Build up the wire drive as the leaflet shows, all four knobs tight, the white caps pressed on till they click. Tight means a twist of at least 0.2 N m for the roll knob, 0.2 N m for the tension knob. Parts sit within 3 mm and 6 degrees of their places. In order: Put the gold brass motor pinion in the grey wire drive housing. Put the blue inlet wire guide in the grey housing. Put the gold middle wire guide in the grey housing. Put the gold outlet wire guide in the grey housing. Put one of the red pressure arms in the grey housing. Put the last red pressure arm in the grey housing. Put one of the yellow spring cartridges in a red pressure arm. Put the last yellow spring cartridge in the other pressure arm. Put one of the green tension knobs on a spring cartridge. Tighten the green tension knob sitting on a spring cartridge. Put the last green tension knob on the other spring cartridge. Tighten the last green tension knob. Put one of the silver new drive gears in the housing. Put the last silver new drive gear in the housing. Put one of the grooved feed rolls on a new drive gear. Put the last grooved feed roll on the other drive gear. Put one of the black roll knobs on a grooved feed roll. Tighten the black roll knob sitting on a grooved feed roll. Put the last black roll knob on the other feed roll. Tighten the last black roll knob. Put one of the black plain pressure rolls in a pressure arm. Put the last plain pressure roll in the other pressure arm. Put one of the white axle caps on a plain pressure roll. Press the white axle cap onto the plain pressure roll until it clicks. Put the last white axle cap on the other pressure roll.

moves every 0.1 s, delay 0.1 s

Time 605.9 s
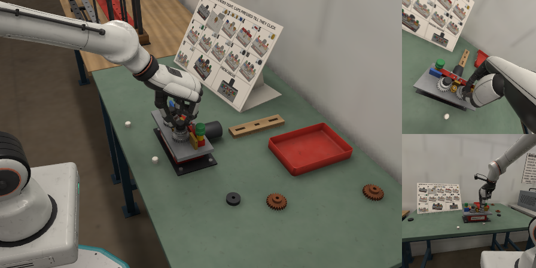C539 R488656456500600500597500525007t523548676i522589678m509564589r486560579l469560572e374556391

R499500498499524500500
R499500498499529500500t499508498
R499500498499535500500
R499500499498539500500
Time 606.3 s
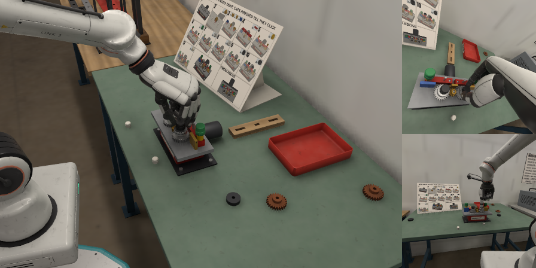C539 R488656456500600500599500486007t523548676i522589678m509564589r486560579l469560572e378556391

R499500499498540501500
R499500499498540501500
R499500498499540501500
R499500498499539501500
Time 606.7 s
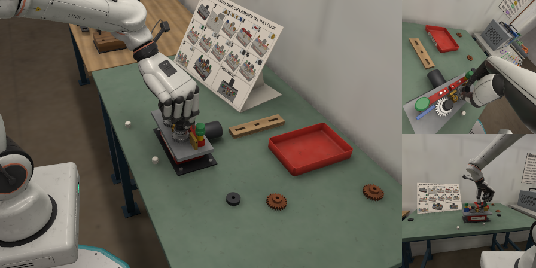C539 R488656456500600500573500431008t523547677i522588678m509564589r486560579l469560572e391554402

R499500499499539502500t498509497i502486496
R499501499499540502500
R499501498499540502500
R498500498500539501500
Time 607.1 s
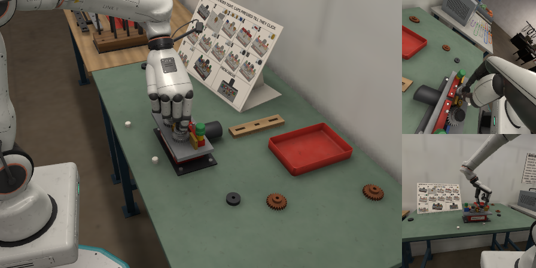C539 R488656455500600500520500402008t522546677i522587678m509564589r486560579l469560572e405557416

R498500499500539501500
R498500499500539502500
R498500500501540502500
R498500499501539501500
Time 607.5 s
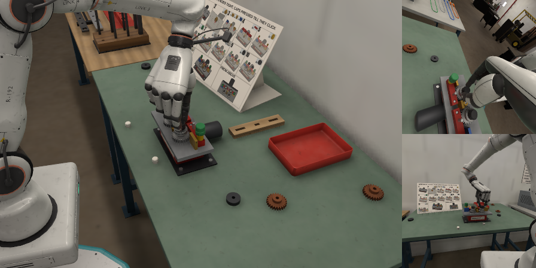C539 R487656455500600500460500408008t522545677i522586678m509564589r486560579l469560572e418562424

R498500499501539501500
R498500499501539501500
R498500499501540501500
R498499499501538500500
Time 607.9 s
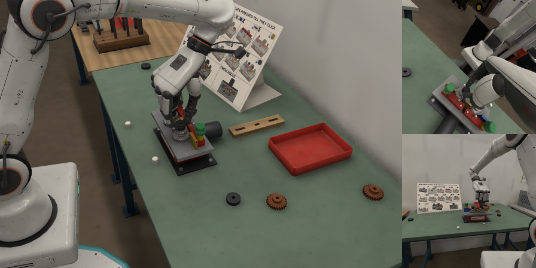C539 R487656455500600500415500447008t522545677i522586678m509564589r486560579l469560572e427566425

R498499499501535500500
R498499499502530500500
R499499499502524500500i501490497
R499499499502515500500
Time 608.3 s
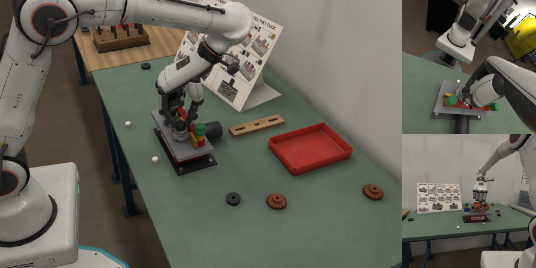C539 R486656455500600500400500495009t521545677i523585678m509564589r486560579l469560572e430566421

hold
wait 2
Rt500505499i500495499
Rt500499500i500501500
hold
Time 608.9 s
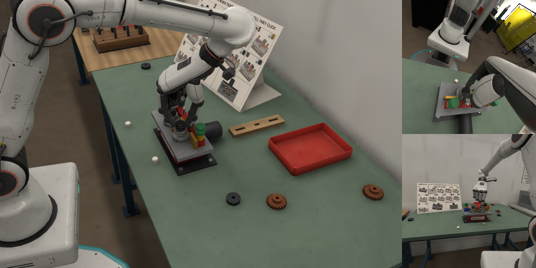C539 R486656455499600501400499505010t521544677i522586678m509564589r486560579l469560572e430565419

Rt500499500i500502500
R499500499500500499500t500498500i500502500
Rt500497500i500503500
Rt500495500i499506500m500500503r500497504l500499502
Rt500497500m500498510r500497509l501497508
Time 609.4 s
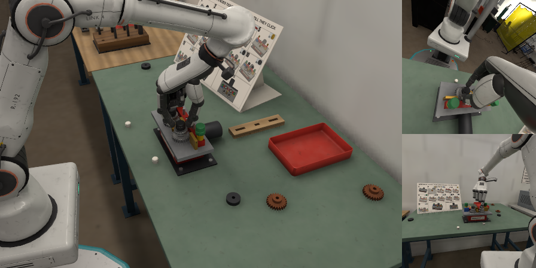C539 R486656456500600501400500505014t521541677i522589678m509564589r486560579l469560572e429565418

Rt500499500m500499507r500497509l501498505
Rm499499510r500500504l501498508
R499497499500497500500m499500508r500500503l501499506
R499494499500492500500m499500507r500500503
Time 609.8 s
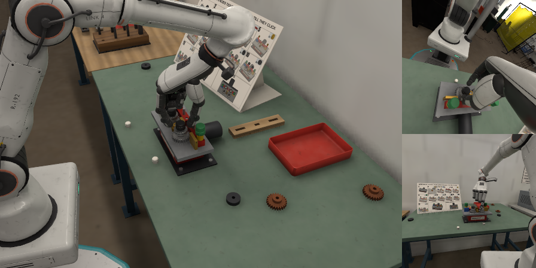C539 R486656456500600501400500505019t521538677i521594678m509562598r486557588l469557579e429565418

R500493499500487500500
R500493499500483500500m500500502r500500503
R499495499500478500500
R499497500499471500500
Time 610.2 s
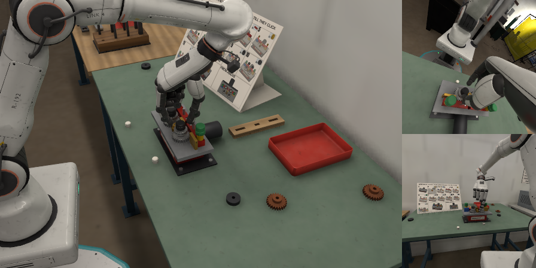C539 R486653455500600502401500486018t521538677i522594678m509562605r486557592l470556584e429565420

R499499500499463500500r500500501
R499500500499456500500
R499499499499452499500
R499499499499450499500
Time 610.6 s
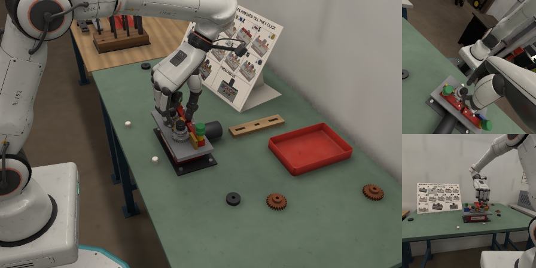C539 R487653455499600502422501437018t521538677i522594678m509562605r486557594l470556584e426565424

R499498499499450499500
R499499499499451499500
R499499499499451499500
R500499499499450499500
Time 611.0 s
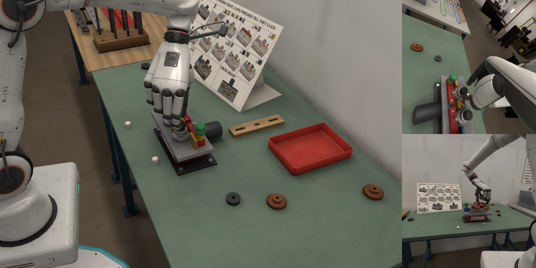C539 R487653455498600501487501401018t521538677i522594678m509562605r486557594l470556584e413560422

R500498499500451499500
R499498499500451499500
R498498499500450499500
R499499499501451499500
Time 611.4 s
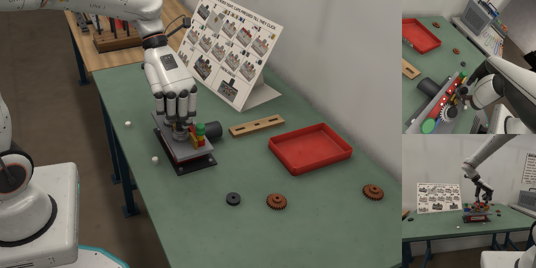C539 R488653455498600499558501419018t521538677i522594678m509562605r486557594l470556584e397555408

R499499499502453499500
R499499499502455499500
R499498499502460498500
R499498498502467498500
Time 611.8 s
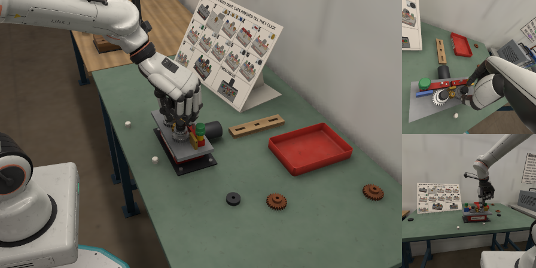C539 R488653456498600498598502478018t521538677i522594678m509562605r486557594l470556584e382555393

R499499498501472499500
R500499499501476499500
R501499499502479499500
R501499499502481500500
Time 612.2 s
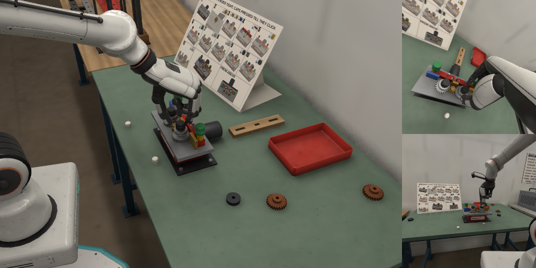C539 R487653456500600497597501523018t521538677i522594678m509562605r486557594l470556584e374557390

R500499499502481500500
R500498499501482500500
R501498499501482500500
R501499500501482500500
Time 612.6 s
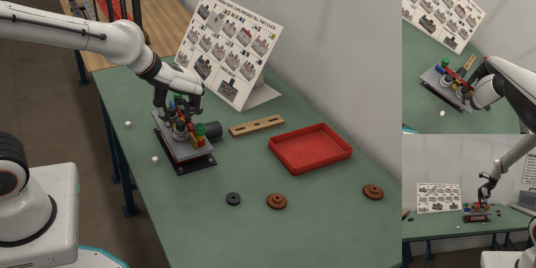C539 R487653456500600497586501550018t521538677i522594678m509562605r486557594l470556584e372557392

R501500499501481500500
R500500499501479500500
R501500499502477500500
R501499500502475501500
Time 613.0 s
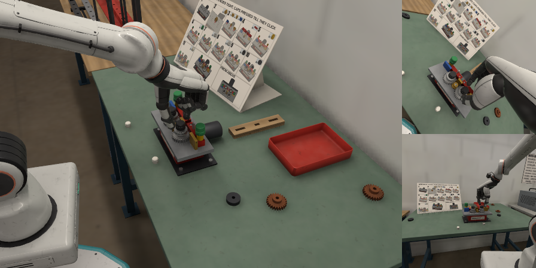C539 R487653456502600498567501574018t521538677i522594678m509562605r486557594l470556584e376556396

R501499499501472501500
R500499499500469501500
R500500499500465501500
R500501499500460502500
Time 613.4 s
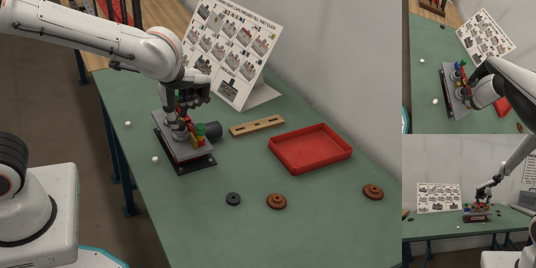C539 R487652456503600499531500595018t521538677i522594678m509562605r486557594l470556584e386554400

R501501499500460502500
R501500500500463502500
R500502500500469502500
R499507500499476502500
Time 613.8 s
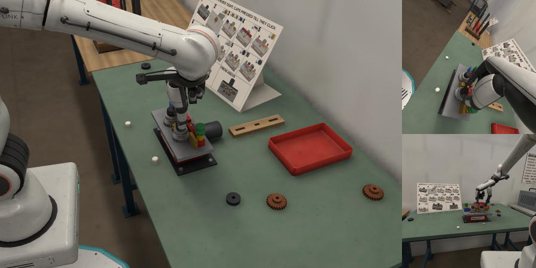C539 R487652456503600501472500596018t521538677i522594678m509562605r486557594l470556584e405555404

R499508499499482502500t501503499i500498499
R499507499499486502500t501507499i501494499m500500498r500501498l500500499
R499505499500491501500t500502500i500499500m500501500r500501500l500499500
R499502500500496501500t500504499i500497499m500500499r500500499l500500499
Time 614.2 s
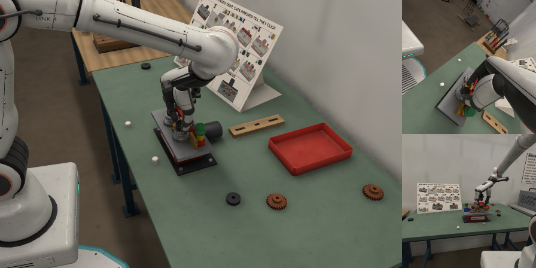C539 R486655456502600501445500583014t522541676i522592677m509562605r486557593l470556584e415558407

Rt500507498i500494498m500500496r500500496l501500496
Rt500498500i499501500m500500501r500500501l500500501
Ri499503502
Rt500499500i500504501
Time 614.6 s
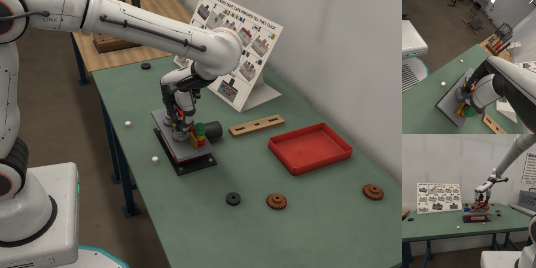C539 R486656456501600501441500581010t522543676i522588676m509562602r486557591l470556582e416558407

Rt500506499i500496499m500500498r500500498l501500499
Rt501511498i501491498m500500495r500500496l501501496
Rt501511498i501491498r500500496l501501496
Rm500500495r500500496l501501496
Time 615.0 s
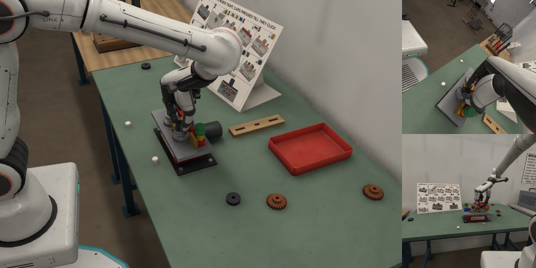C539 R486656456501600501442500581009t522544676i522588677m509562602r486557591l470556583e416558408

Rt501510498i501494499m500500496r500500496l501501497
R499499500500505500500m500500496r500501496l501501497
R499499499500513500500m500500496r500501496l500501497
R499500499500521500500i500494498m500500496r500501496l500500497
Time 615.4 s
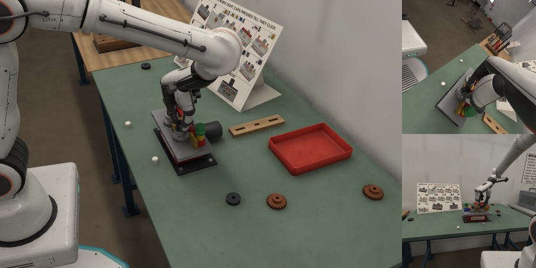C539 R487656456501600501444500583008t522545676i523587677m509562597r486558586l470557578e416558407

R499500500500529499500t501511498i501492498m500500496r500501496l500501497
R499500500500534499500m500500496r499501496l500501497
R499500499501538499500t501511497i501492498m500501497r499501497
R499500499501539499500m500502498r499502498l500501498
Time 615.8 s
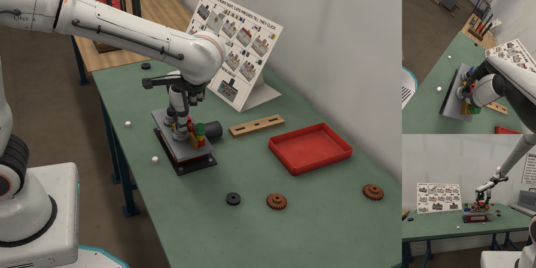C539 R487656457500600499482501598008t521546677i523587677m510562592r486559582l470558574e405555404

R498500498500538498500
R499499498500535498500
R499499499500532498500
R499500499500528498500
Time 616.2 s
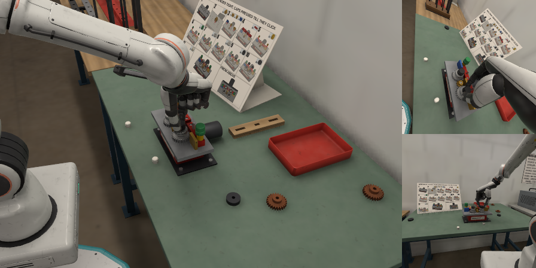C539 R487656456500600499537501593008t521547676i522588678m510564590r485560580l469559572e387554400

R499500498500525498500
R499500498500522499500
R499500499499520499500
R499500499499518499500t502508498m500500499r500501499
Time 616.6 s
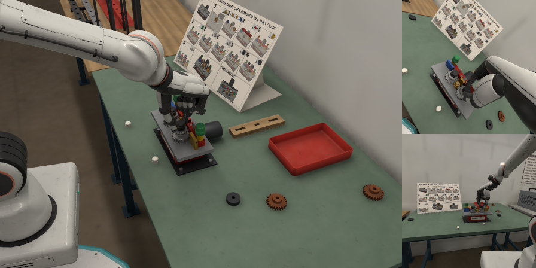C539 R487656456500600500570500572008t521547676i522589678m510564590r485560580l469559572e377555396

R499500499499517499500
R499500498499516499500
R499500498499515500500
R499500499500515500500
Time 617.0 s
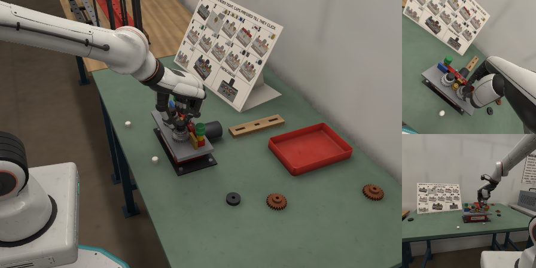C539 R488656456500600499586500551008t522547676i522589678m510564589r486561579l469559572e373556393

R500500499500516500500
R500500498499517500500
R499500498499518500500
R499500499499520500500
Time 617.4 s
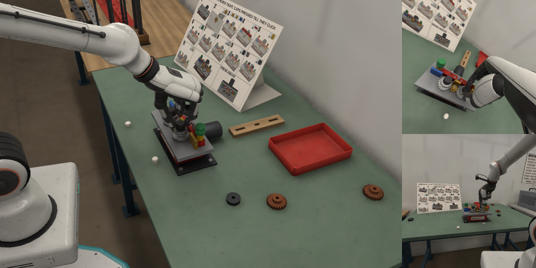C539 R488656456500600500596500529008t522547676i522589678m510564589r486561579l469559572e374556391

R499501499499524500500
R499500499499529500500
R499500498499534500500
R499501498499538501500
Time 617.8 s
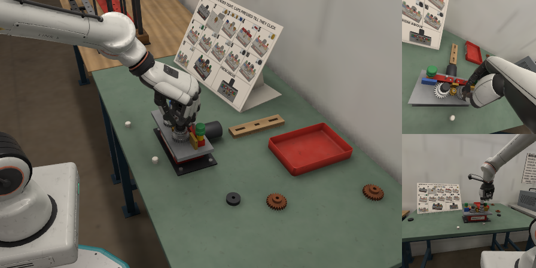C539 R488656456500600500600500493007t523548676i522589678m510564589r486561579l469559572e378556391

R499501499498539501500
R499500499498540501500t498507498i501489497
R499500499499540501500
R499500498499539502500
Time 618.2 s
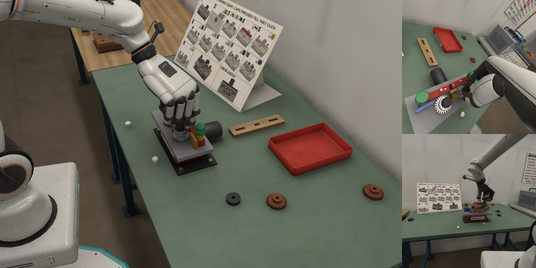C539 R488656456500600500579500438008t523547676i522589678m510564589r486561579l469559572e391554401

R499500498499539502500
R499500498499540502500
R498500498500540501500
R498500498500539501500
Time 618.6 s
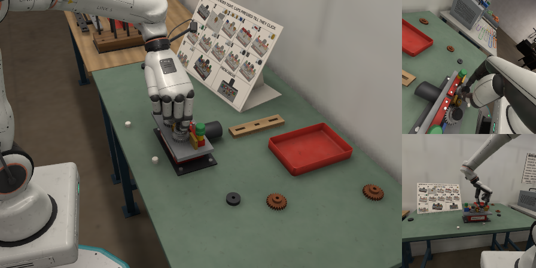C539 R488656455500600500529500404008t523546676i522587678m510564588r486561579l469559572e404557415

R498500499500539502500
R498500499500540502500
R498500499500539501500
R499500498500540501500
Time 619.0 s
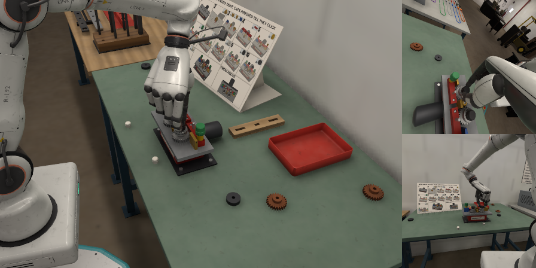C539 R487656455500600500469500405009t522545676i522587677m510564588r486561579l469559572e417562424

R498500498501539501500
R498500499501539501500t500511497
R498500499501539501500
R499500499501538500500
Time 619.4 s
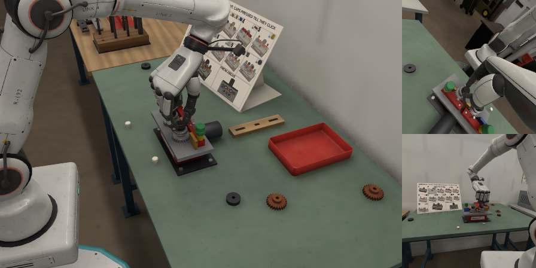C539 R487656455500600500420500440009t521545676i522586677m510564588r486561579l469559572e427566425

R498499498501536500500
R498499498502530500500
R498499498502525500500
R498499498502516500500
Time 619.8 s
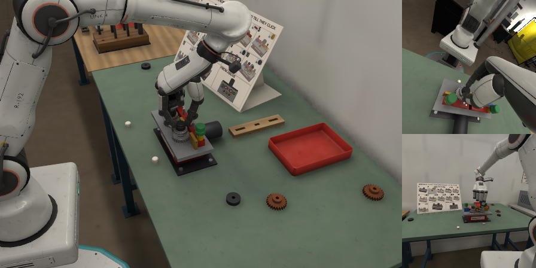C539 R486656456500600500401500489009t520545676i522586677m510564588r486561579l469559572e430566421

R498499499502507500500
R498499499
hold
Rt503512498i501493498
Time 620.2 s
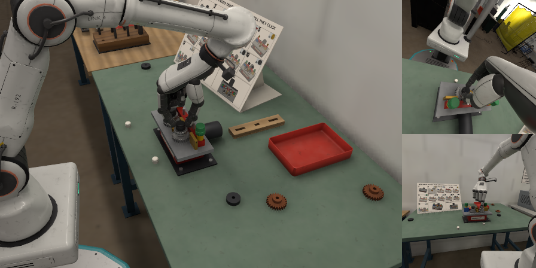C539 R486656456499600501400499505009t520545676i522586677m510564588r486561579l469559572e430565419

Rt502506499i501496499
Rt500500499i500499500
Rt500499500i500501500
R499500499500499499500t500499500i500502500
R499500499t500499500i500503500
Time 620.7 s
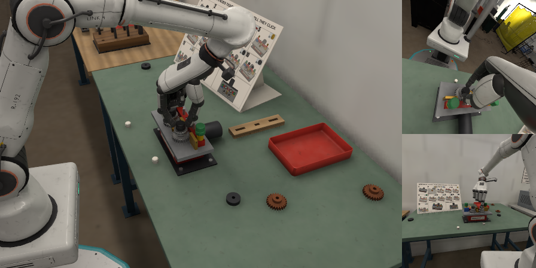C539 R486656456500600501400499505011t520542676i522586677m510564588r486561579l469559572e430565418

Rt500498500i499503500
Rt500497500
hold
Ri500502500m500500503r500499502l500499502
Rt501499500i500503501m499498510r500497509l501497508
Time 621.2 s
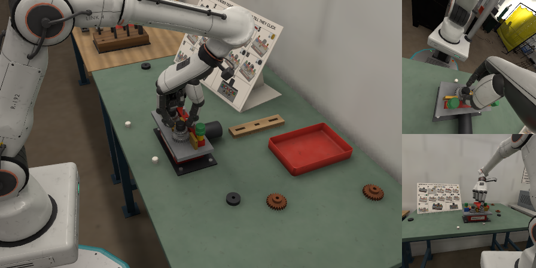C539 R486656456500600501400500504016t520539677i522590677m510564589r486561579l469559572e429565419

R499497499500497500500m499499507r500498507l501498505
R499494499500493500500t501500500m499499510r500499504l501498508
R500492499500488500500i499500500m500500508r500498505l501499506
R500492499500484500500m500500507
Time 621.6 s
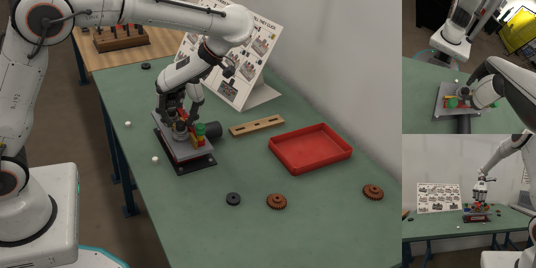C539 R486655456500600501400500499018t521539677i522594678m509562597r486558587l469557579e429565419

R500494499500478500500r500499504
R499497500499471500500m500500502r500500503l500500501
R499499500499464500500r500501502
R499500499499456500500r500501502
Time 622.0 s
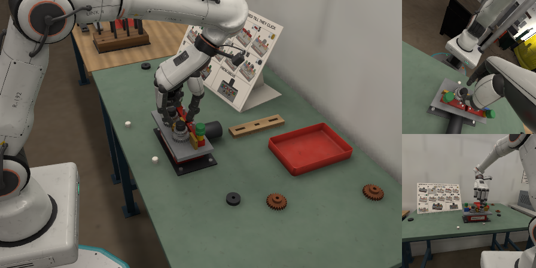C539 R486652455500600502406501466017t521539677i521594678m509562604r486556592l470556584e428566422

R499500499499452500500
R499499499499451499500
R500499499499451499500
R499499499499451499500
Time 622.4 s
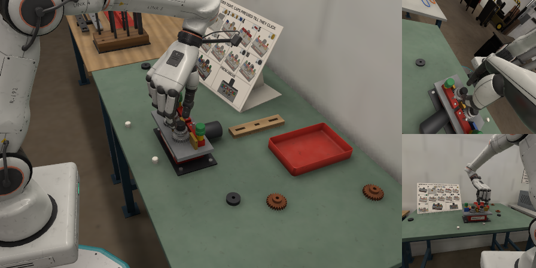C539 R487653455498600502450501414017t521539677i521594678m509562605r486557594l470556585e420563424

R499498499499451499500
R499498499499451499500
R499498499500451499500
R499499499500451499500
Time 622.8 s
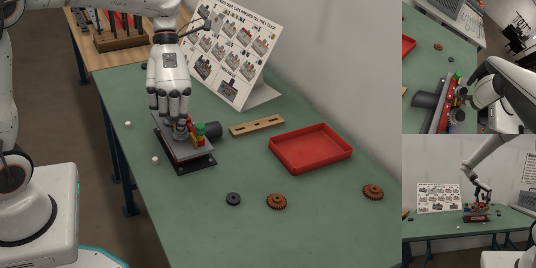C539 R487653455498600500523500403017t521539677i521594678m509562605r486557594l470556585e406557417

R499499499501451499500
R499499499501450499500
R499498499501451499500
R499498499502455499500
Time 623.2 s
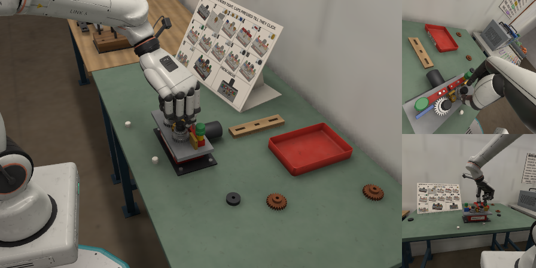C539 R488653455498600498583501445017t521539677i521594678m509562605r486557594l470556585e390554400

R499499499502460499500
R499499499502466498500
R500498499502472498500
R500498498502476499500
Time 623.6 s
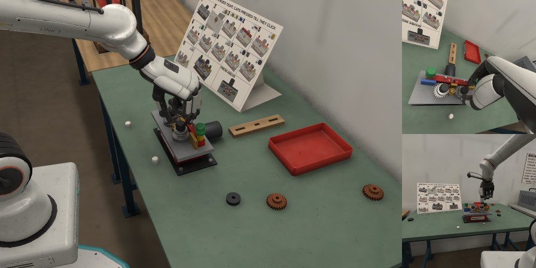C539 R487653456499600497600501503017t521539677i521594678m509562605r486557594l470556585e377556390

R501499499502479499500
R501499499502480499500
R500499499501481500500
R500499499501482500500
